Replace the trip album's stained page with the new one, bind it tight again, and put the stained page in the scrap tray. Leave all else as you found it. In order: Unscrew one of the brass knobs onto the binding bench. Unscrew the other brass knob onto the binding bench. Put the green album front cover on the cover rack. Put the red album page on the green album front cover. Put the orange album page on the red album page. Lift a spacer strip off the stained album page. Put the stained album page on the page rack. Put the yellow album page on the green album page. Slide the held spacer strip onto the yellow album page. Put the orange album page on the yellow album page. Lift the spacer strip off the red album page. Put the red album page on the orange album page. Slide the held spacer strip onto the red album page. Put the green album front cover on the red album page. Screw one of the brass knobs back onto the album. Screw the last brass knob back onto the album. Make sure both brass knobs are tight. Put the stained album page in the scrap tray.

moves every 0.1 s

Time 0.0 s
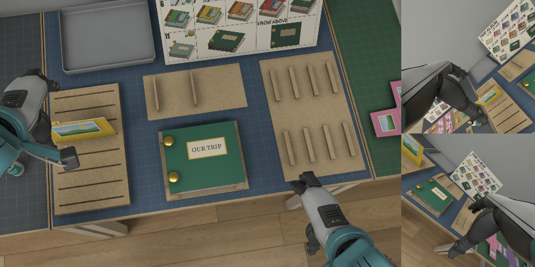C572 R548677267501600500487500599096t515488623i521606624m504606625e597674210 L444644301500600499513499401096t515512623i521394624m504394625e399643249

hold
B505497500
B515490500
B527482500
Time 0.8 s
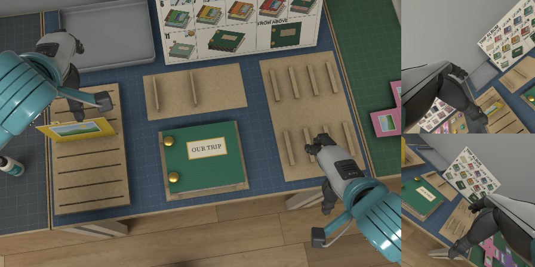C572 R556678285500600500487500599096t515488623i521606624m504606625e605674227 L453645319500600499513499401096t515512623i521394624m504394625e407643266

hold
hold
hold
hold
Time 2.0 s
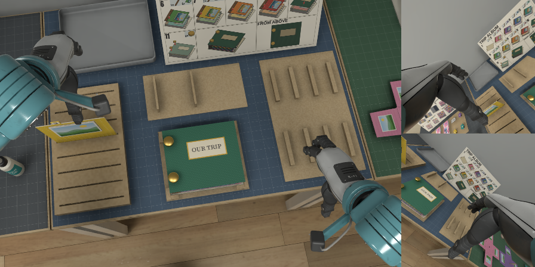C572 R556677283501600500487500599096t515488623i524605624m506606625e605674227 L452644317500600499513499401096t515512623i521394624m504394625e407643265

hold
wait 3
Re499504504
Re498507508
Re497509510
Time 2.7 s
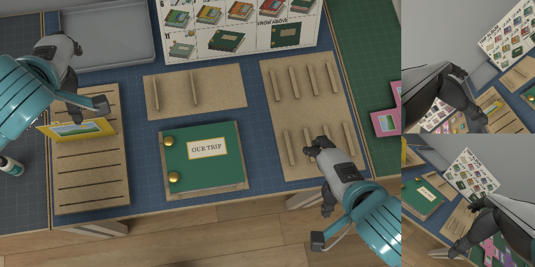C572 R556677283501600501487500599096t515488623i524605624m506606625e605676228 L452644317500600499513499401096t515512623i521394624m504394625e407643265

Re496510511
Re494511512
Rt500501500i500497501m500499500e493513514
R495501501500501500500t500506501i500490501m500493500
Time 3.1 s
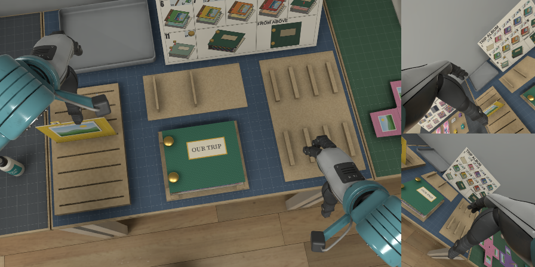C572 R556677283500600501487499599096t515488623i524605625m506606625e602681233 L452644317500600500513500401096t515512623i521394624m504394625e407642265

R489502502500502500500t500511501i500486501m500488500e502489501
R486501502500503500500t500515501i500488500m500488500
R484501502500503500500t500513500i500490500m500488500e504474494
R484501502500503500500t500512500i500489500m500488500e500483503
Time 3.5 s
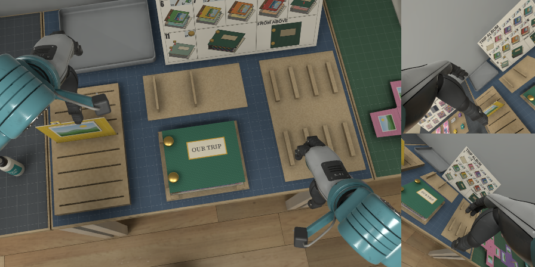C572 R550678284501600500491500600072t515503624i524589626m506592625e604673232 L452644317500600499513499401096t515512623i521394624m504394625e407643265

R483502502500504501500t500511500i500490500m500488500
R475505505500505501500t500506500i500496500m501495500
R467508508500507500500t500504500i500498500m501495500e474510552
R464509507500508500500t500503500i500498500m500498500e475497546
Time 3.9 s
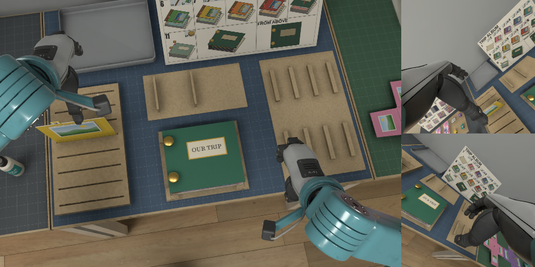C572 R540680286500600500499500600054t515513624i524581626m507582625e597675247 L452644317500600499513499401096t515512623i521394624m504394625e407642265

R464510505500508500500t501515498i499491499m500492498e479486534
R465513505500508500500t500502500i500498500m500498500e479482529
R464514506501509500500t500498500i500502500m500501500e477480526
R464516505500509500500t499493501m500503501e474481526
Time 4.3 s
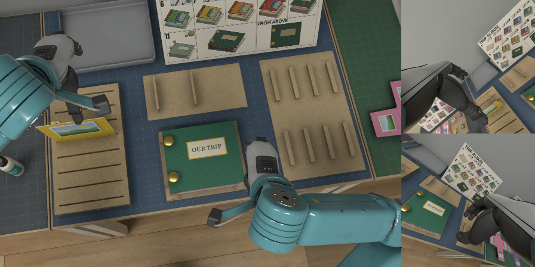C572 R525685289501600500512500599044t515518624i523577625m507578625e588668261 L452644317500600499513499401096t515512623i521394624m504394625e407643265

R465517505500509500500e472482526
R467519505500509501500e470486525
R468520506500509501500e469489523
R469521504500509501500e467491521
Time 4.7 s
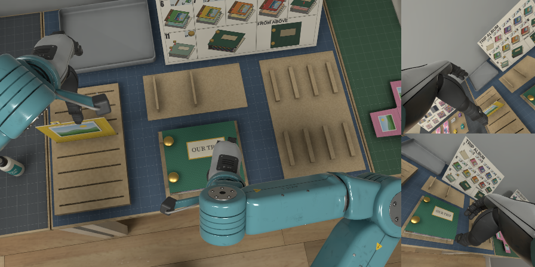C572 R510693291501600500525500597050t515514625i523579625m507579625e575662272 L452645318500600499513499401096t515512623i521394624m504394625e407643265

R469522502500509500500e465493520
R470524503500510500500e464497518
R471524504500510500500e464499516
R474526504500510501500e467498513
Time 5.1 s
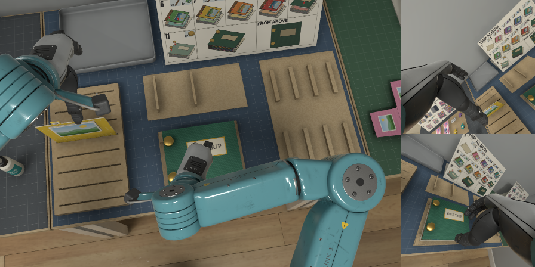C572 R497703293501600500539500592050t515514625i523579625m507579625e559660280 L452644317500600499513499401096t515512623i521394624m504394625e407642265

R477528504500509501500e469494510
R480528504501508500500e472491506
R484526502501507500500e475490504
R489521500500505500500e481490502
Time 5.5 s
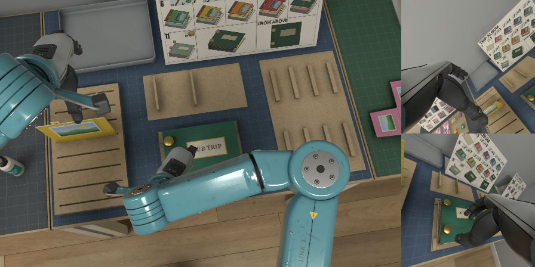C572 R489714294501600500550499587050t515514625i523579625m507579625e547656283 L452644317500600500513500401096t515512623i521394624m504394625e407642265

R493517501500503500500e486493502
R495509502500502501500
hold
hold
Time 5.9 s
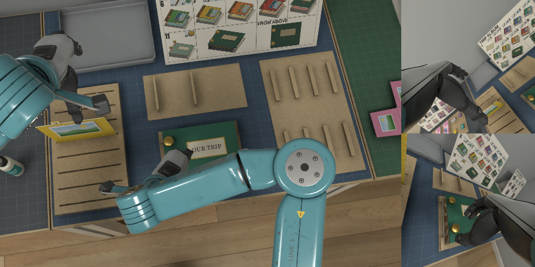C572 R486719295501600500553500585050t515514625i523579625m507579625e543655284 L452644317500600499513499401096t515512623i521394624m504394625e407643265

hold
hold
R500503500e498496499
R500506499e496494499
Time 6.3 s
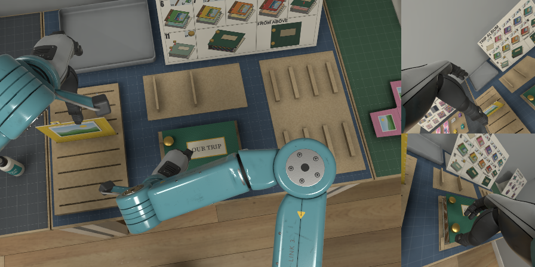C572 R486720295501600500553500585050t515514625i523579625m507579625e543654284 L452644317500600499513499401096t515512623i521394624m504394625e407643265

R499510500e494494499
R499514501
R499514501
R499515500
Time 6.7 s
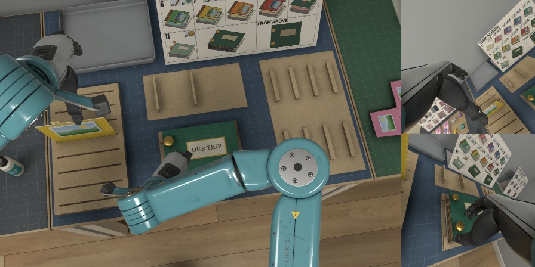C572 R486725295501600500553500585050t515514625i523579625m507579625e541654284 L452644317500600499513499401096t515512623i521394624m504394625e407642265

R499512501
R499509501501499500500
R500504500
R500501500500500500500
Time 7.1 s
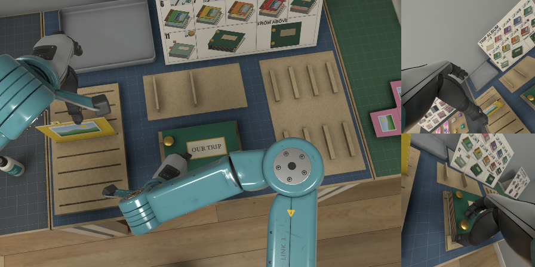C572 R486729295501600501552499585050t515514625i523579625m507579625e540657285 L452644317500600499513499401096t515512623i521394624m504394625e407642265

R500500500
hold
hold
Rt500507500i500495500m500495500
hold
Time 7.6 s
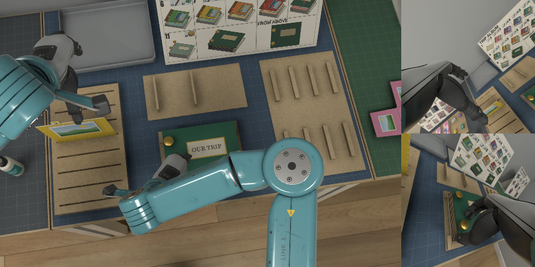C572 R486729295501600500552500585044t515517625i523577625m507577625e540657285 L452644317500600499513499401096t515512623i521394624m504394625e407642265

Ri500495500m500495500
Rt500505500i500495500m500495500
Rt500505500i500495500m500495500
Ri500495500m500495500
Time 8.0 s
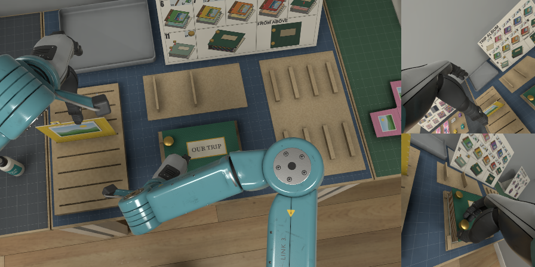C572 R486729295501600500552500585032t515524625i523571625m506571625e540657285 L452644317500600499513499401096t515512623i521394624m504394625e407642265

Rt500505500i500495500m500495500
Rt500505500i500495500m500495500
Rt500505500i500495500m500495500
Rt500505500i500495500m500495500
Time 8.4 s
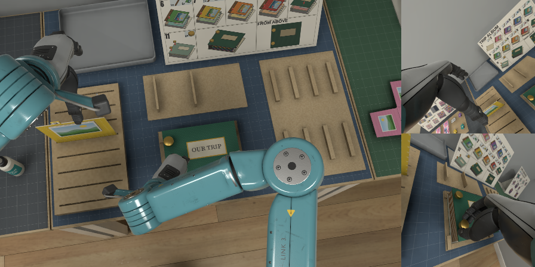C572 R486729295501600500552500585021t515529625i523565626m506565625e540657285 L452644317500600499513499401096t515512623i521394624m504394625e407642265

Rt500505500i500495500m500495500
Rt500502499i500499499m500499499
Rt501513496i499494498m500495498
Rt502525491i498488496m499489495
Rt504532486i498484494m499485493
hold
Rt505531486i498483494m499485493
hold
Rt505530487
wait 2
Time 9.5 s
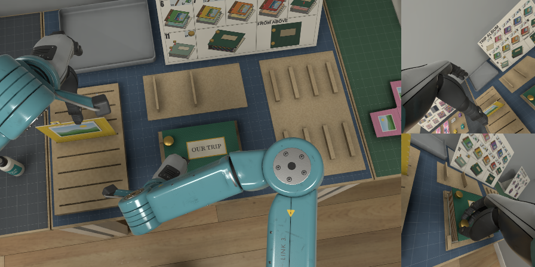C572 R486729295501600500552499585015t515532624i526562625m505562625e540657285 L452644317500600499513499401096t515512623i521394624m504394625e407642265

R501500500500491500500
R501500501500480500500e515493497
R501500501500469500500
R501500501500460500500t503531486m501488494
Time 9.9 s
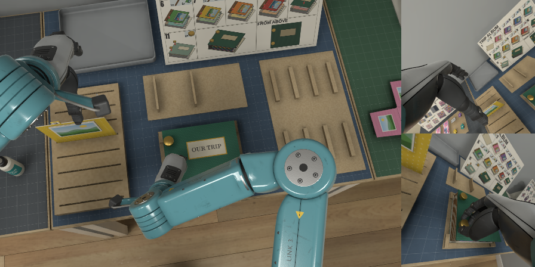C572 R486729295501600500528500596013t518533624i526561625m505560624e546655283 L452644317500600499513499401096t515512623i521394624m504394625e407643265

R501499501500456500500e542493487
R500499501500455500500t498530487i495484494
R499499501500454500500e541495482
R499499500500454500500t493529487i496482493m500491495
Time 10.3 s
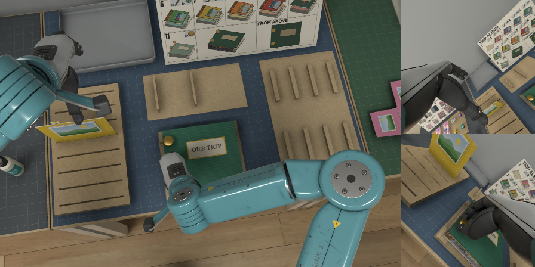C572 R487729295501600500465500594012t523534624i524563626m506559624e563653277 L452644317500600499513499401096t515512623i521394624m504394625e407642265

R500499500500455500500
R500500500499456500500t493529487e517487486
R500500500500464501500 Le501501500
R500500500500473501500m500487494
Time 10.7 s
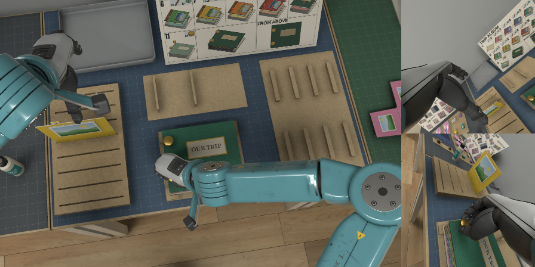C572 R487729295500600501417500556013t516534624i526562625m506562625e571648271 L452644317500600500513500401096t515512623i521394624m504394625e407642265

R500501501499478500500e486475499
R500500502500479499500t501527488m500484493e487480500
R500500503501479499500e500504501 Le499498499
R500500502500478500500e511527503
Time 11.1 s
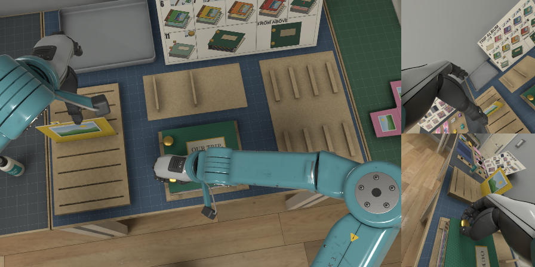C572 R487729295500600501404500527013t514533624i526561625m506562625e568644271 L452645317500600499513499401096t515512623i521394624m504394625e407643266

R500500502500477500500e514537504
R500500502500476499500t502529488i495484494m499486494e510539505
R501500502500469499500
R501500502499460500500
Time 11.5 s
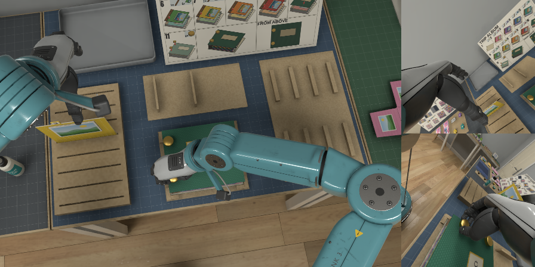C572 R487729296500600501401500490013t515534624i525562625m506562625e572659273 L452644317500600499513499401096t515512623i521394624m504394625e407643266

R500500502499456500500
R500500502500456500500
R500500501500463500500e471508514
R499500501500472499500
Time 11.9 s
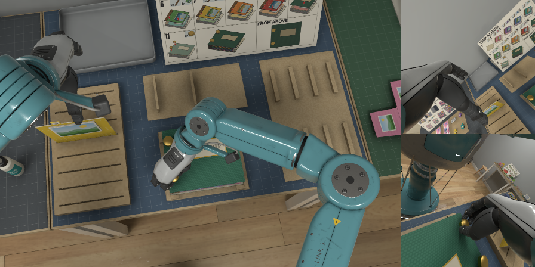C572 R487729296499600500424499435013t516534624i524563625m505562625e562666279 L452644317500600499513499401096t515512623i521394624m504394625e407643266

R499500500500484499500
R500500500
hold
hold
R500499500
